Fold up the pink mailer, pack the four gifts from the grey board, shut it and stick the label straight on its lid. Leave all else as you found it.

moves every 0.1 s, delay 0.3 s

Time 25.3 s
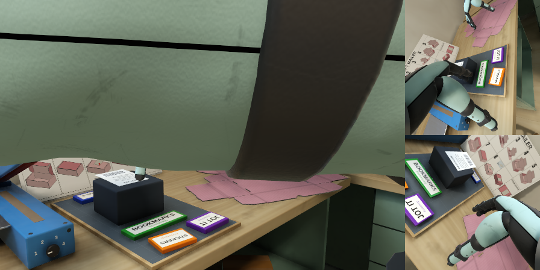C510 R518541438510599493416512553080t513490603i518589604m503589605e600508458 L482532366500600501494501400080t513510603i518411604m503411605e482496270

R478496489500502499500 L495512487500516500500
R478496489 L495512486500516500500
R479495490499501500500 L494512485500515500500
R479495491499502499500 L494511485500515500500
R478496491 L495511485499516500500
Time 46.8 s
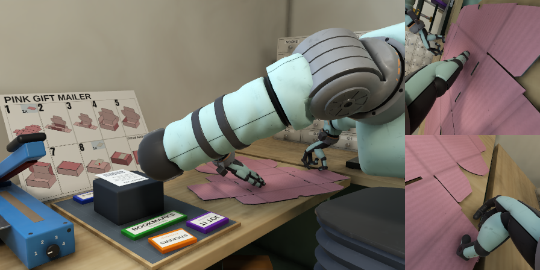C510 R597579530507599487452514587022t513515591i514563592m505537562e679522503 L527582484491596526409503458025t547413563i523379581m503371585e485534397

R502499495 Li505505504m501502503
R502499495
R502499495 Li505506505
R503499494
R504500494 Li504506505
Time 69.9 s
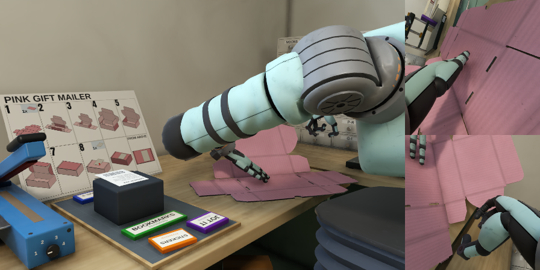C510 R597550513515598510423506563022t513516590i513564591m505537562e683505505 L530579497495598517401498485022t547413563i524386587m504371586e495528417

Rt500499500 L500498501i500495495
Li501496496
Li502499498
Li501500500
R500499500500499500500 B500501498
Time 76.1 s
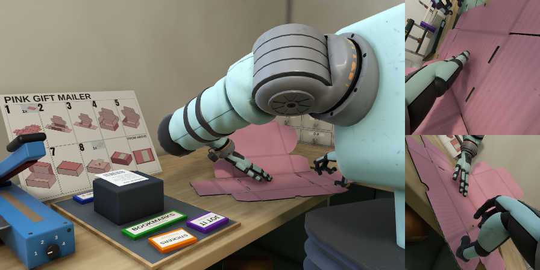C510 R588573476478591534435460564025t514514591i513565591m505537563e687552445 L532582500500599516400501492026t547413563i522378580m503369583e490529425

Li503506507m502514514
Li503507507m502515514
Li503507507m502514513
Lm502515514
R500501501 L498508499i503506506
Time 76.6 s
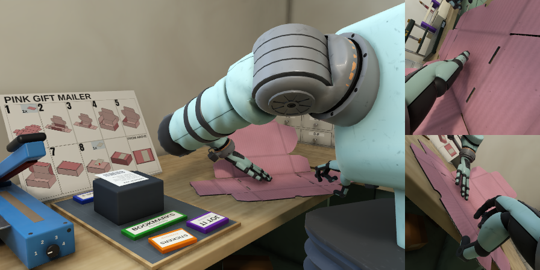C510 R586575473475589539439455565025t514514591i513565591m505537563e686556439 L532582500500599516400502492026t547413563i522379581m504370585e490529425

R500503501
R500504500
R500505500
R500505500 L498508498m502515513
R499505500e500499502
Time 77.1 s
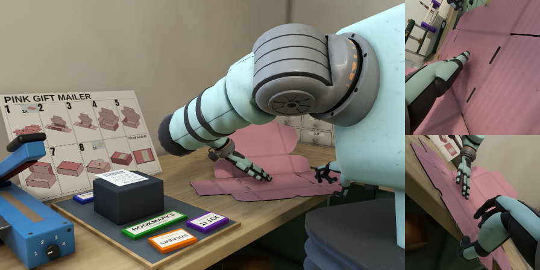C510 R586576473475589539439455565025t514514591i513565591m505537563e686556438 L532582500500599516400502492025t547413563i523380582m504370585e490529425

R499505500
R499505500 Li502506505m501515514
R499505500
R499504500
R498502502 L498507499i502506506m502516514
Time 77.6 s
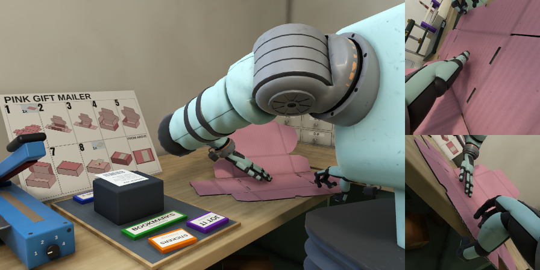C510 R586579473475589539439454565025t514514591i513565591m505537563e686556438 L532582500500599516400501492025t547413563i523380582m504371585e490529425

R497500504 Li502507507
R497500505 L498508499
R496500505
R496500505 L497508498
R496500504
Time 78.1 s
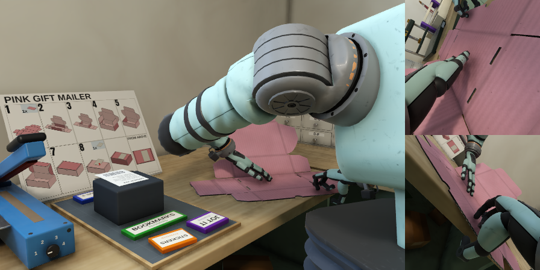C510 R585581474475589539439455565025t514514591i513565591m505537563e685557439 L532582500500599516400501492024t547413563i523381582m504371586e490529425

R497500502 Li502506506
hold
hold
Li502505506
hold
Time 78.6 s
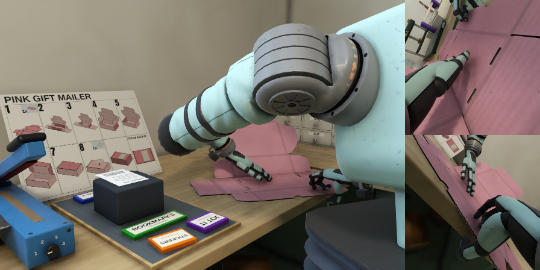C510 R584581476475589539439454565025t514514591i513565591m505537563e684557440 L532582500500599516400501492024t547413563i523381582m504371586e490529425

R498499503 Li502504505
R496497507 Li502504504
R496494508i499501500 Li502505505
R497490505499500499500 Li502506506
R498488502 Li502504504
R498488501499500499500
R497488501499500498500i500499500e495497510
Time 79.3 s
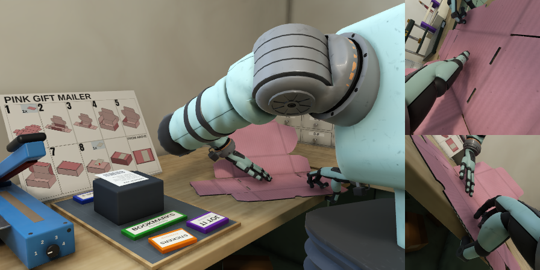C510 R583580479475589538439455565025t514514591i513566591m505537563e682557442 L532582500500599516400501492025t547413563i523380582m504371585e490529425

R495487501499500498500t499500499 Lm502515514
R494486502498500498500t499501499
R492486503498500498500
R491486504498500499500t500502498
R490487506498500499500t501503498
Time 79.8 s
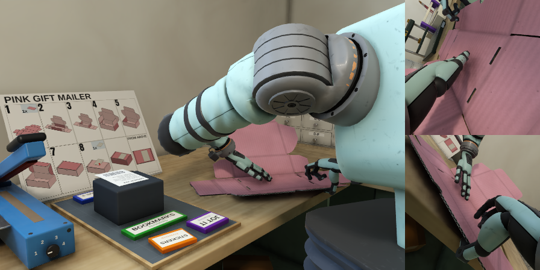C510 R581574480478590536437458566027t513511591i513565591m505537563e679556447 L532582500500599516400501492025t547413563i523379581m504371585e490529425

R489488507498500498500
R488490509498500498500t502503498 L498508499
R488491511498500498500t501503498
R489491511t501503498
R491493512498501498500 Li501504504
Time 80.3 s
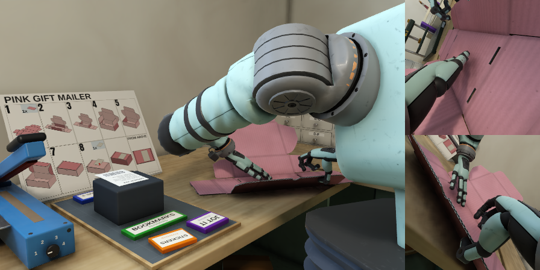C510 R577568482480592533436462567026t513512591i513565591m505537563e672556452 L532582500500599516400501492025t547413563i523380581m504371585e490529425

R492494512
R492495513498500499500e492493513
R494497514498500498500
R496499515498500498500
R496501515 Lm502516514
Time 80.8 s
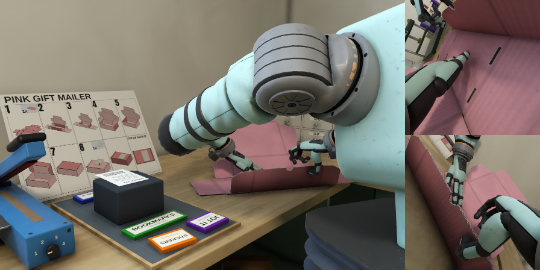C510 R572565488483594530435466568024t515514590i513565591m505537563e665554458 L532582500500599516400501492025t547413563i523380582m504371585e490529425

R497503514499500499500
R497503513498500498500
R497505512t498500500
R497506511499500499500 Lm503516513
R498505508499500499500t499499500
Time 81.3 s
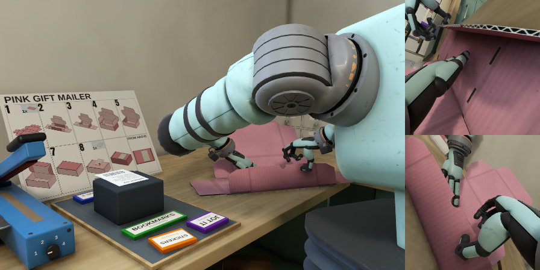C510 R570566495486595527434470569024t516514589i513565591m505537563e663551462 L532582500500599516400501492025t547413563i522380582m503371585e490529425

hold
R500501502 Lm503517514
Rt500499500
Li502503504
Lm503517515
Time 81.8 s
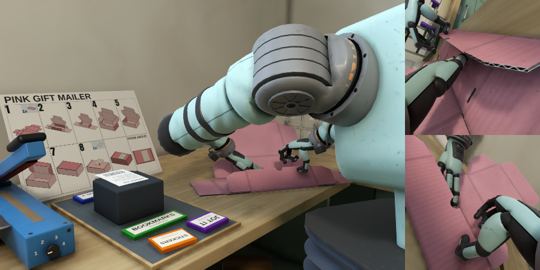C510 R569568499487596525434473570024t516514590i513565591m505537563e662550463 L532582500500599516400501492025t547413563i522380581m504371585e490529425

hold
Rt500499500 Li501504504
Li501505505
Lm503517515
Li501503503
Rt501499500
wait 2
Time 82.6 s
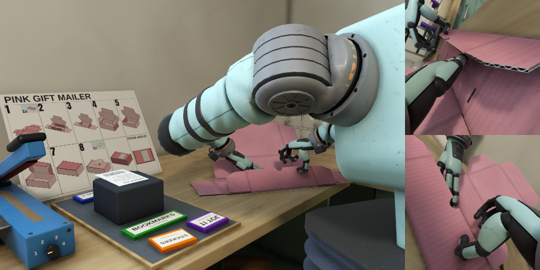C510 R569568499487596525434473570025t517513590i513565591m505537563e662550463 L532582500500599516400501492025t547413563i523380581m504371585e490529425

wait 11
Lm503517516
Rt500500501
hold
Lm502519516
Lm502520517
Rt499500500
Rt498500500 Lm503518515
hold
Rt497501500
Lm503517514
Rt497501500 Lm503516514
Lm503517514
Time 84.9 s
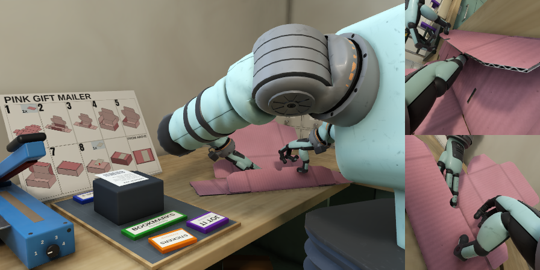C510 R569568499487596525434473570025t516513590i513565591m505537563e662550463 L532582500500599516400501492025t547413563i523380582m504371586e490529425

Rt497500500
Rt497500500
Rt497500500 Li501502502
hold
hold
hold
Li501503503
hold
Lm503517515
Li501503504
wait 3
Li501503503
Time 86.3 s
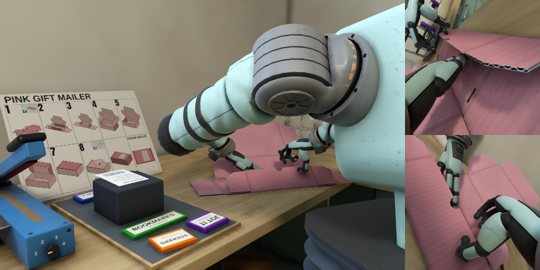C510 R569568499487596525434473570025t514513590i513565591m505537563e662550463 L532582500500599516400501492025t547413563i523379581m504371585e490529425

hold
hold
Lm503518516
Rt499500501
hold
hold
Rt499501500
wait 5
Rt498500500
hold
hold
hold
Li500503504m504519515
hold
hold
Li501504504
Li501505505m503519515
Lm503519516
L498507499498501506500i501502502m504518515
L497507501496503506500i501502502
L497507502495504506500m504518515
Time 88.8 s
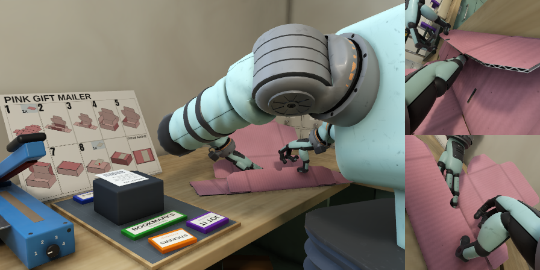C510 R569568499487596525434473570025t514513590i513565591m505537563e662550463 L532582500500599516400501492024t547413563i522380582m504372586e490529425

L498507502494505506500
L498507502494505506500i500502502
L498507502494505506500
L498507501494505506500i500502501
L498507501495505506500m503518516
